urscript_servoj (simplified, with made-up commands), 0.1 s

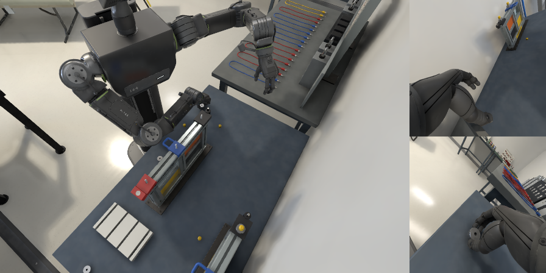R joints 44 -15 -107 89 44 -51 3, 131 262 16, 0 0 -100, -34 94 0, 23, tips 13 21 104, 20 57 105, 5 57 105, -8 34 54, -18 33 49. L joints 137 99 -116 131 84 -76 24, 396 356 342, 0 0 -100, -98 18 0, 62, tips 13 -2 104, 20 -76 105, 5 -77 105, -8 -33 56, -18 -33 50. Torso joints 721. Base. Camera 748 -193 965, -40 32 -86, 59 81 2
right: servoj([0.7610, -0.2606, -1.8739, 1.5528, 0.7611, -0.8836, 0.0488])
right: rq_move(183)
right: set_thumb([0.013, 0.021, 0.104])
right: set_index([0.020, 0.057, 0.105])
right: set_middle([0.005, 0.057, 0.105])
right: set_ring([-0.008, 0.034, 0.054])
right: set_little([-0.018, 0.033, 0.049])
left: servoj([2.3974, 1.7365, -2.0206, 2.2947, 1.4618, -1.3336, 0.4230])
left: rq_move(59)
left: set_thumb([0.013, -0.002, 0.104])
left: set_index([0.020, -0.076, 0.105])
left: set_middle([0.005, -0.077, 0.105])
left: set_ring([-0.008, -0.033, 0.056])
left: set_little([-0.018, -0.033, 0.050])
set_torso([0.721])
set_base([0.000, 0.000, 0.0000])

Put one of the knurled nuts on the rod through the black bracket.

right: servoj([0.7543, -0.2375, -1.8386, 1.6034, 0.7507, -0.9314, 0.0463])
right: rq_move(230)
right: set_thumb([0.014, 0.028, 0.103])
right: set_index([0.019, 0.054, 0.104])
right: set_middle([0.005, 0.055, 0.104])
right: set_ring([-0.008, 0.034, 0.052])
right: set_little([-0.018, 0.033, 0.048])
left: servoj([2.3970, 1.7366, -2.0210, 2.2956, 1.4609, -1.3332, 0.4236])
set_base([0.000, 0.000, 0.0003])
